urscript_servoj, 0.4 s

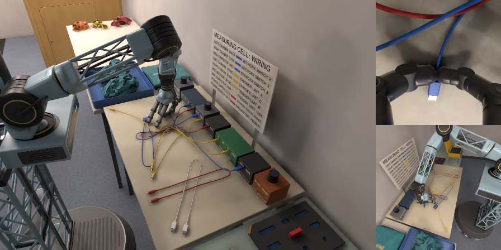R joints -2 68 48 101 -70 47 -131, 595 391 7, 0 0 -100, -80 -60 1, 0, tips 0 -15 157, 30 118 163, 0 7 158, -30 120 161. Torso joints 605. Base. Camera 413 -843 909, 19 76 -62, 97 -23 1
servoj([-0.0293, 1.1872, 0.8412, 1.7602, -1.2163, 0.8290, -2.2837])
rq_move(255)
set_thumb([0.000, -0.015, 0.157])
set_index([0.030, 0.118, 0.163])
set_middle([0.000, 0.007, 0.158])
set_ring([-0.030, 0.120, 0.161])
set_torso([0.605])
set_base([0.000, 0.000, 0.0000])

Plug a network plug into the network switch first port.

servoj([-0.0297, 1.1838, 0.8406, 1.7629, -1.2192, 0.8261, -2.2791])
set_thumb([0.000, -0.007, 0.154])
set_index([0.030, 0.114, 0.165])
set_middle([0.000, -0.002, 0.154])
set_ring([-0.030, 0.114, 0.165])
set_base([0.000, 0.000, -0.0001])
